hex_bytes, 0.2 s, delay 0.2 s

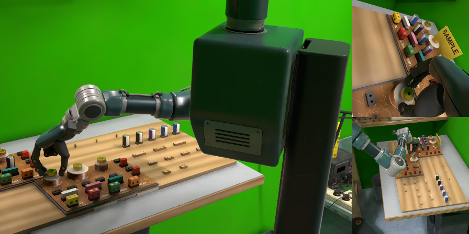R -300 646 1245, 1 100 1, -99 0 14, 35, tips 15 21 125, 24 72 126, 7 71 125, -10 41 61, -21 40 55. Base. Camera 705, 2 36 93, 100 -4 0

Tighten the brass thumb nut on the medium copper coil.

8027FD8048148073CDA11800800800800800800800800800801800811800800800800800800
